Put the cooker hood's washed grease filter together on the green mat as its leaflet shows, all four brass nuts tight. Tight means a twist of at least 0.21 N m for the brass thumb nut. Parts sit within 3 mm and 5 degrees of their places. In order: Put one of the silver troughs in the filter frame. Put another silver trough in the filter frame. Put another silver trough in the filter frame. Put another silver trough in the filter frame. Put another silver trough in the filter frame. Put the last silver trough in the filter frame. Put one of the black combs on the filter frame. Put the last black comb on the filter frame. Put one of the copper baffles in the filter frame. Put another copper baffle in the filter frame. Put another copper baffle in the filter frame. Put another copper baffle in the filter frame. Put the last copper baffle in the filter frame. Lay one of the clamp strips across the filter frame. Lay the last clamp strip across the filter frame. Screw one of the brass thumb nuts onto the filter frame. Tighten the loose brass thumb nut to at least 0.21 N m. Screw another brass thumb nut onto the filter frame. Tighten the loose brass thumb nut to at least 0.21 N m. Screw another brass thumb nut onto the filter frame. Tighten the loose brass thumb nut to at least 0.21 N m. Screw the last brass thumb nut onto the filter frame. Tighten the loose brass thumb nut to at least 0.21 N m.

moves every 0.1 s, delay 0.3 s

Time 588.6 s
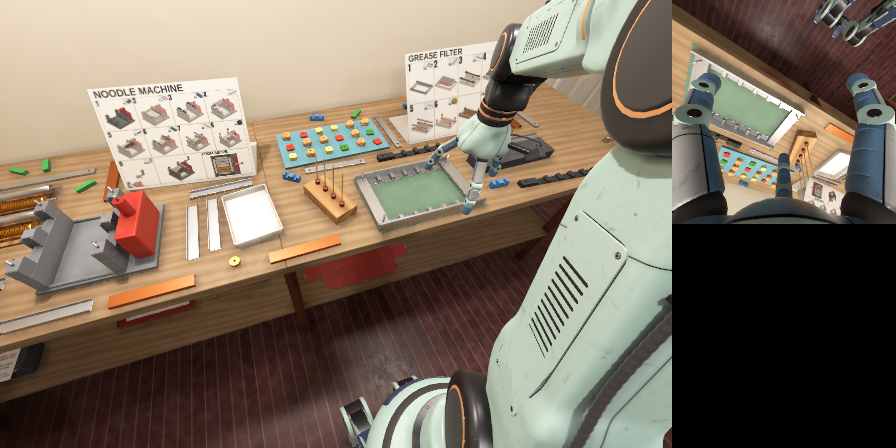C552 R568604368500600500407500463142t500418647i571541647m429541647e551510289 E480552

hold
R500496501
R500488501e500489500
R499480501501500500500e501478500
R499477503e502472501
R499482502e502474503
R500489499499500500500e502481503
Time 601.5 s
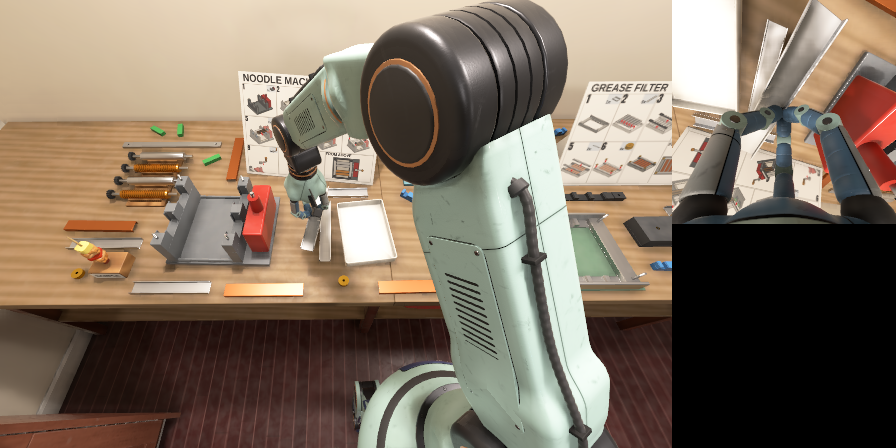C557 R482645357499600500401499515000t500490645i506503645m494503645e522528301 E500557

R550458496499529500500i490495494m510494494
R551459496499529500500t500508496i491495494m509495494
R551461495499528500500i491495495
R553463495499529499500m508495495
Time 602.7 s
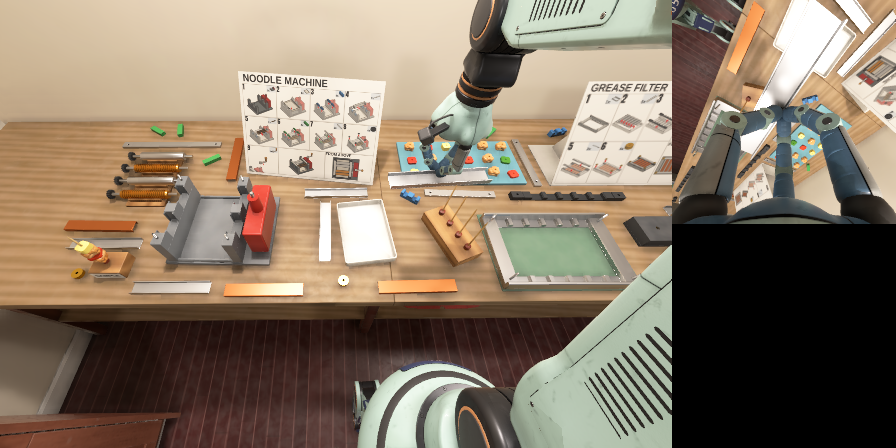C557 R553598353496600500492500600000t500489646i506503645m494503645e554506271 E500557

R562514496498528499500t500508496i491495495m509495495
R558524496498528500500t500507496i492496495m508495495
R556533496499529500500t500506497i493496496m507496496
R550541496499529499500t500505498i494497497m506497497
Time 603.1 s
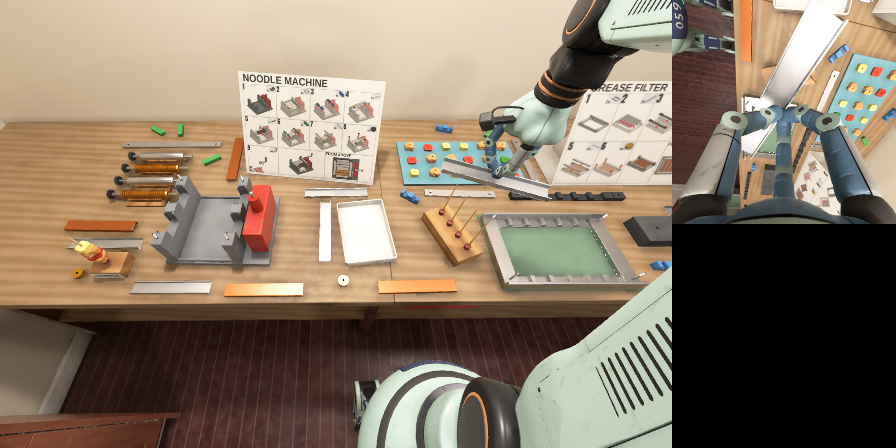C557 R580598351495600500535501594000t500490646i506503645m494503645e560506271 E500557

R544547497499529499500i495497497m505497497
R538552497499529499500t500504498
R534555497498528500500i497498498m503498498
R531556498498528500500t500503499i498499499m502499499
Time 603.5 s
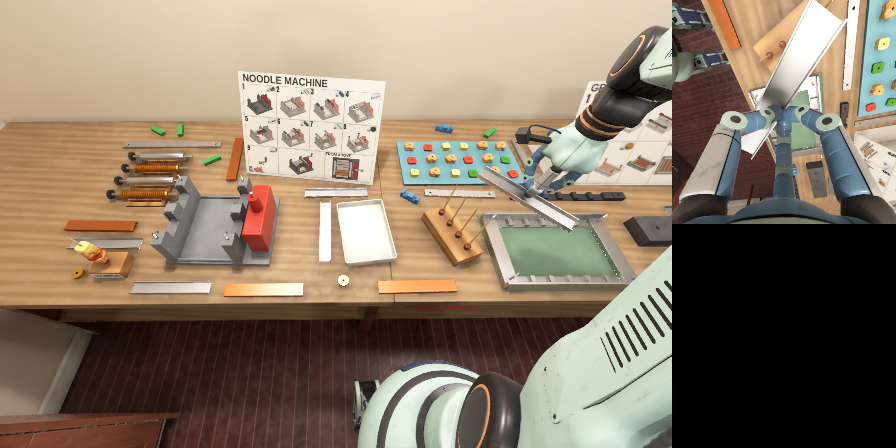C557 R603613350495600500571504570000t500489646i506504645m494504645e569510280 E500557

R531558498499529499500t500502499
R527555498499527499500i498499499
R520550498499524500500i499499499m501499499
R511542499500517500500t500502499
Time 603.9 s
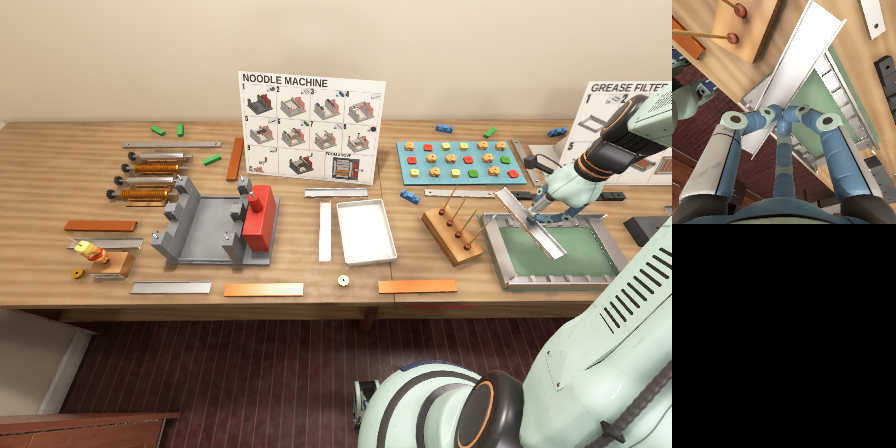C557 R618636349494600499594506534002t500489647i507504645m494504645e581519291 E500557

R504533500500511499500
R501517500500505499500t500503498i497498498m503498498
Rt500505497i495497497m505497497
Rt500500501i502502501m498502501
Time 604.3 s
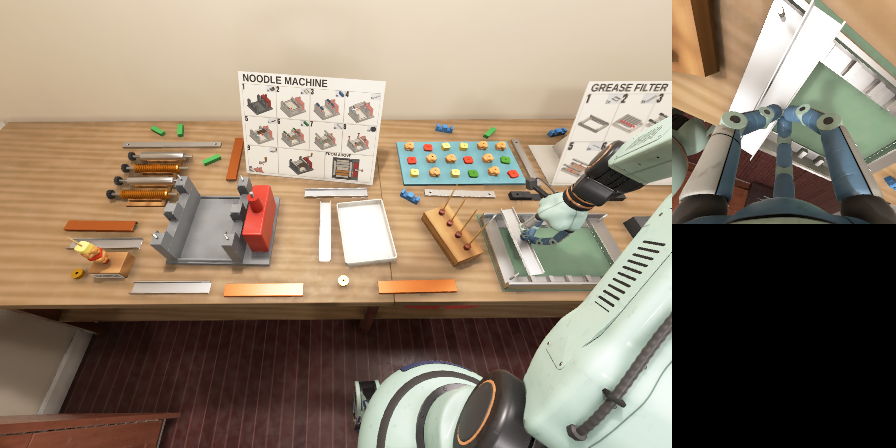C557 R625656348493600500600507504003t500488647i507504645m493504646e592530300 E500557

hold
R500501500
R499502498500499500500
R499502496500499501500
R499502496500499501500
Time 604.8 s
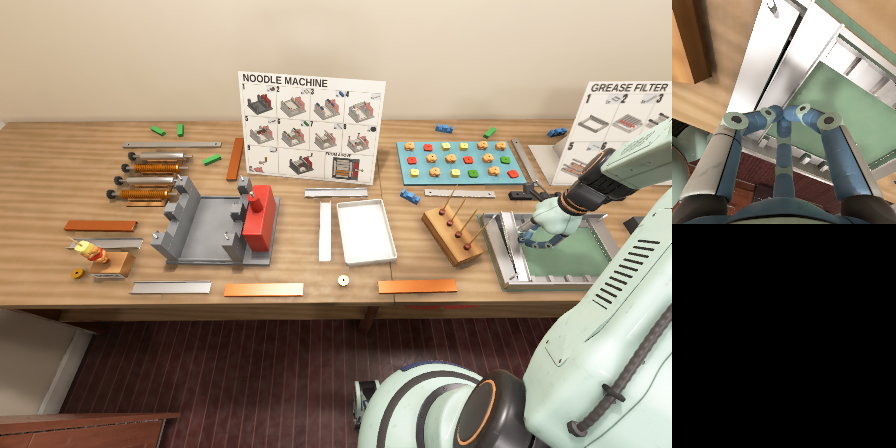C557 R625659348494600500600506501003t500490646i508505646m492505646e593532302 E500557

R500503498
R500507499
R500511500
R500513500
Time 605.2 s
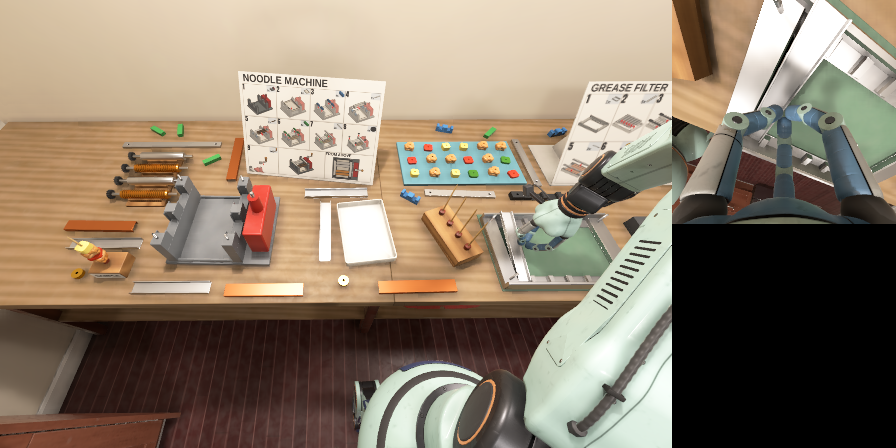C557 R625660347493600500600507502004t500490647i509505646m492505646e593532302 E500557

R499514500i502501502
R499515499i505503505
R498515498i508505507
R498515498i510507509
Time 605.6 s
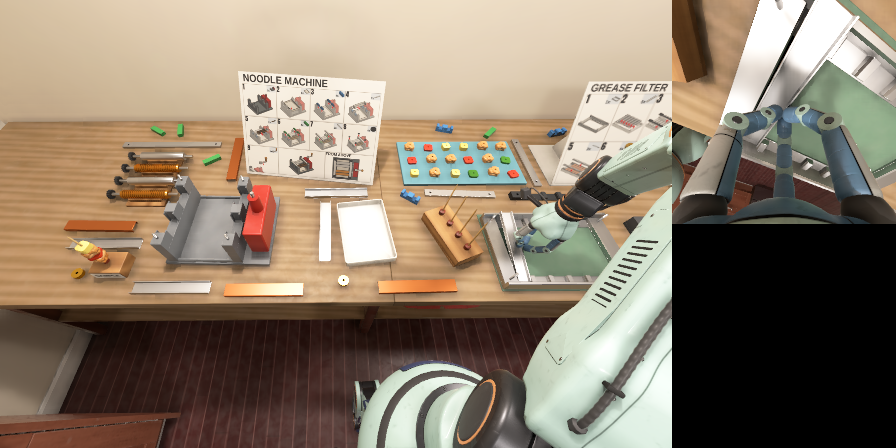C557 R626663347493600500600507502002t500490647i505503643m491506646e595534303 E500557

R497516497i513509511m501499500
Ri516510513
Ri518511514
Ri520513515
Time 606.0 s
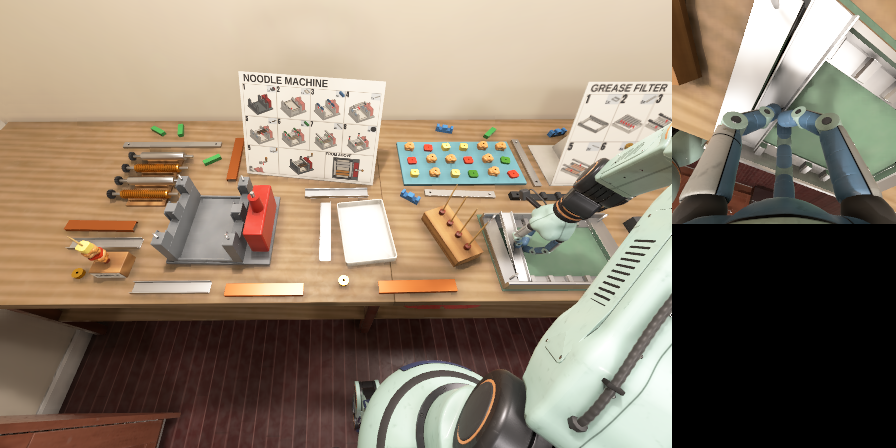C557 R626664348494600501600506502001t500488647i501500639m490506647e595535304 E500557

Ri522514515
R497514498i524516516
R497508498
R498502499i526517515
R499503500i526518513
Ri527518511
Ri528518511
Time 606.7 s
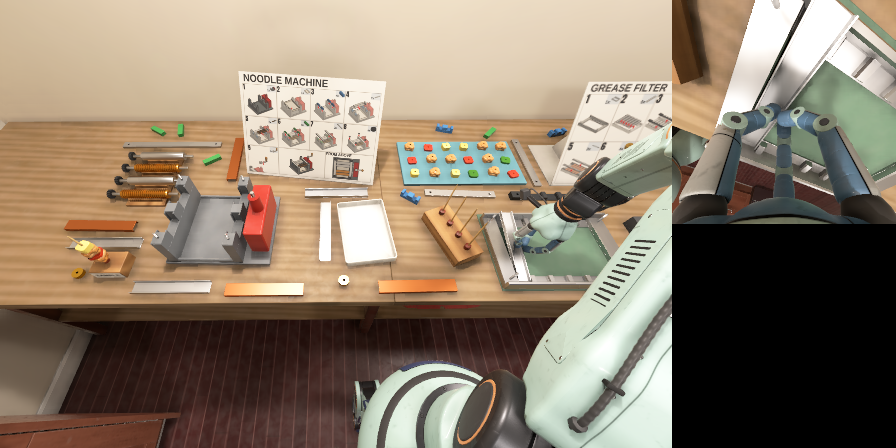C557 R626664348494600501600506502001t500487648i501500640m489506648e595535304 E500557

Ri529519511
Rt500496499i535522510m497502499
Rt500494499i540524508m495503499
Ri541525508
Ri541525507
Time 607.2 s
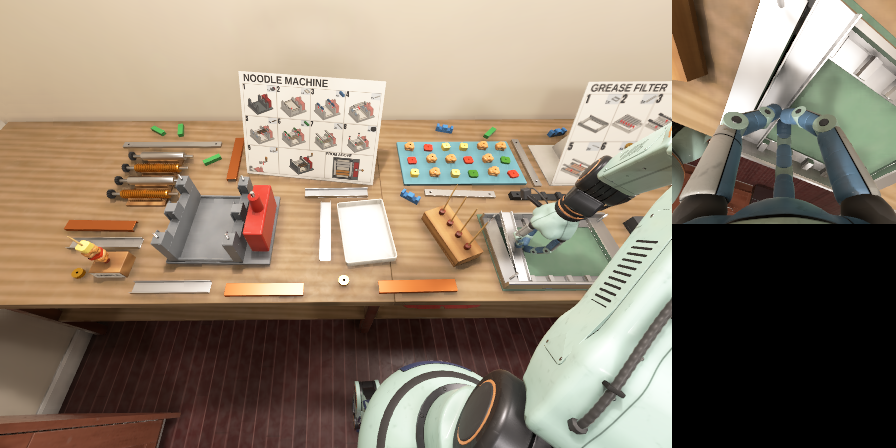C557 R626662347493600500600507502002t500488647i503502644m490506647e595534303 E500557

Ri539524506
Ri537523506
Ri535522506
R501507502i533521507
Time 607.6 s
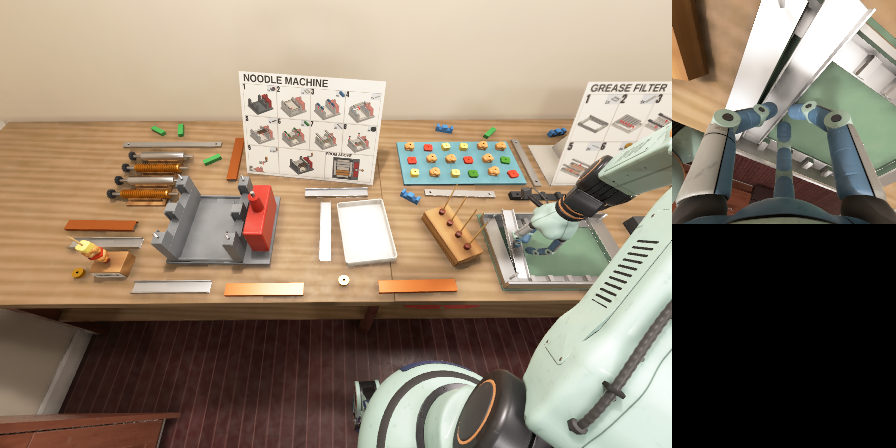C557 R626662347493600500600507503018t500482646i514508645m485509646e595534303 E500557

R501504502
R501499502i517511505
R500485502500500500500i480488497
R499474504505500498500i472482495
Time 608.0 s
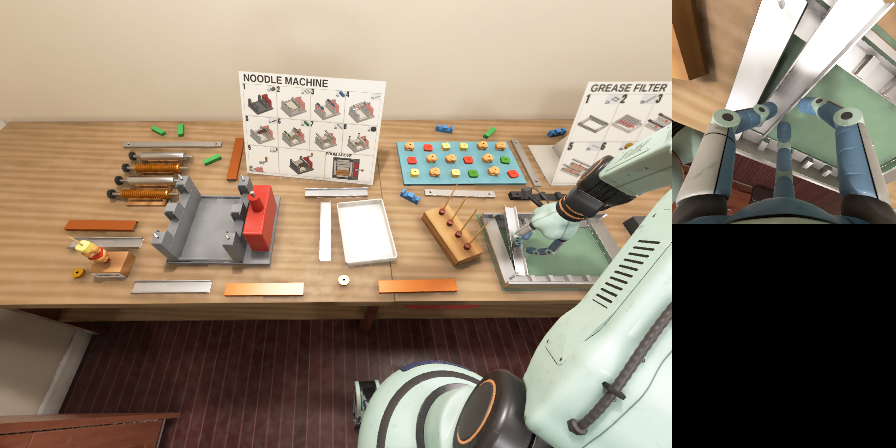C557 R626662347494600501600506502026t500482646i524514647m485509646e595533303 E500557

R498467509509500496500i477486495
R499467510510501495500
R499473509509501496500
R500485505
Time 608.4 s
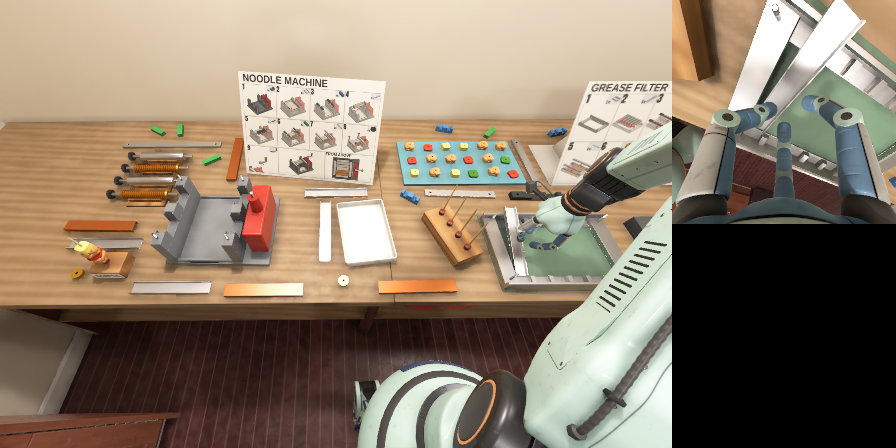C557 R625657348494600503600506503029t500482646i527516650m485509646e592530300 E500557

Ri499499499
R500501500500500500500
R500501500
R500499500
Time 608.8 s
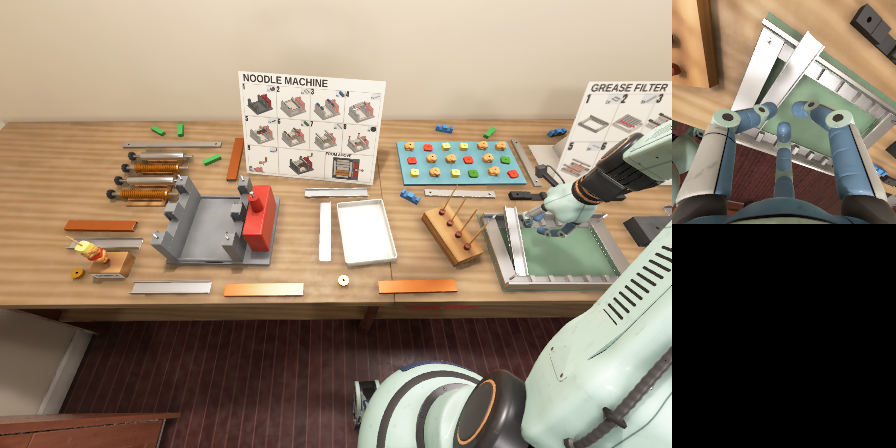C557 R625645352500599515600500502020t500482646i516510647m485509646e587523294 E500557

R500490500
R500485500
R500497499
R500513499
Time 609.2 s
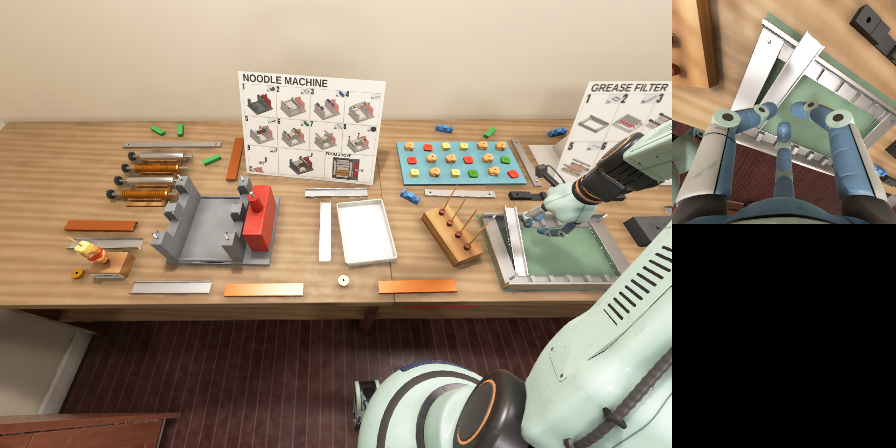C557 R625645352500599515600500502019t500482646i515509646m485509646e587523294 E500557

R500513500
hold
R500500500
hold
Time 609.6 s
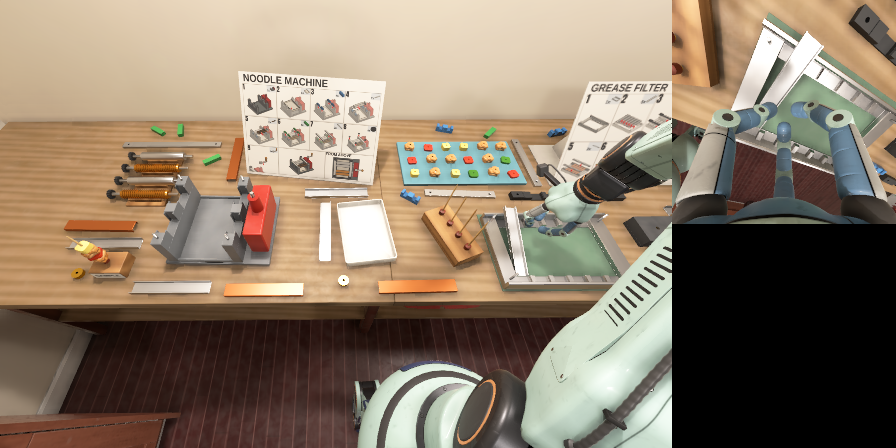C557 R625644352500599515600500502019t500482646i515509646m485509646e587522293 E500557

R501503499
R503514495501503500500
R504525491503505500500
R505531490503505500500
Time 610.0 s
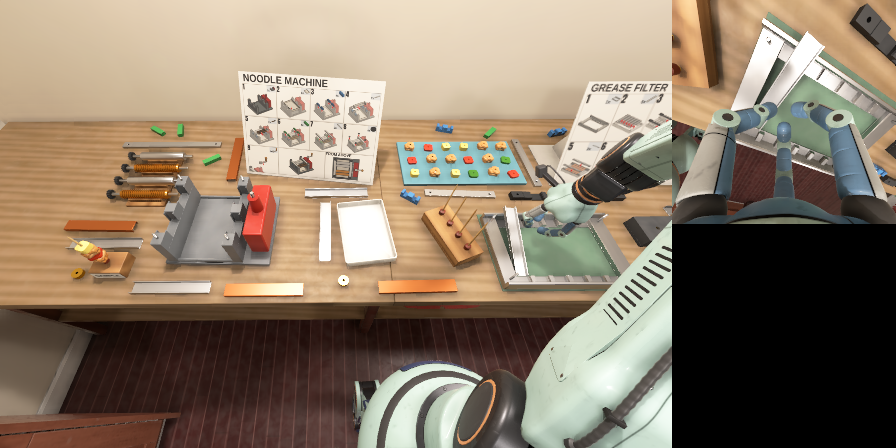C557 R625645352500599515600500502019t500482646i515509646m485509646e587523294 E500557

R504530492502503499500
R502526496501502499500
R500520499
R500514500500500500500
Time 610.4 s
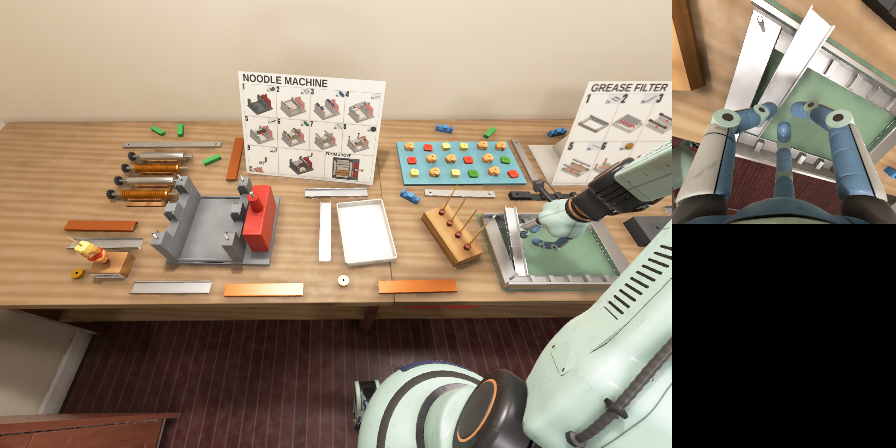C557 R627656349501598518600500496019t500482646i515509646m485509646e591526296 E500557

R500510500
R500506499
hold
R500501500
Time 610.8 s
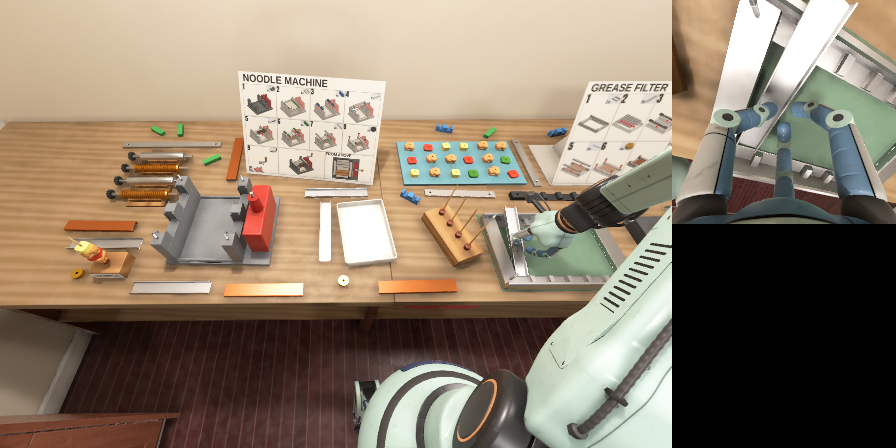C557 R628664348501598519600500495019t500482646i515509646m485509646e594531299 E500557

Rt500499501
hold
R500502500t500498501
R500503500
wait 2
Rt500503501i496498500m504498500
hold
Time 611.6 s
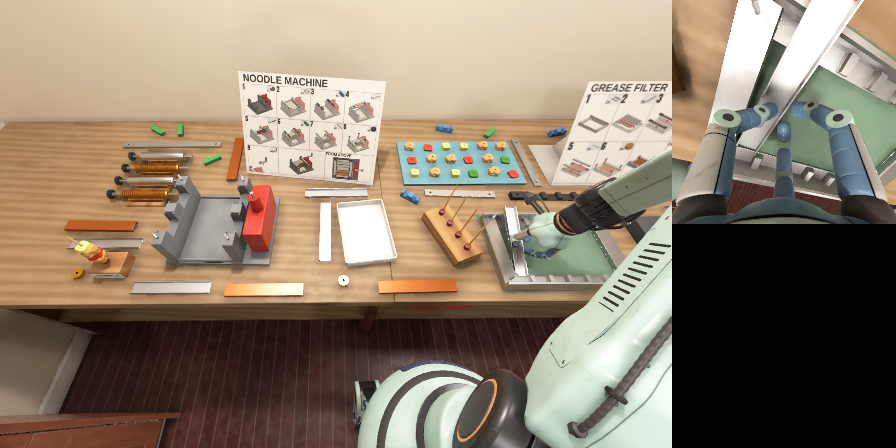C557 R627665348501598519600500495019t500483646i515509646m485509646e595531300 E500557

Rt500504500i496498500m504497500
Rt500504500i496498500m504498500
Rt500509495i488493493m512493493
Rt500521488i474484480m527484480
Rt500528480i467480468m533480468
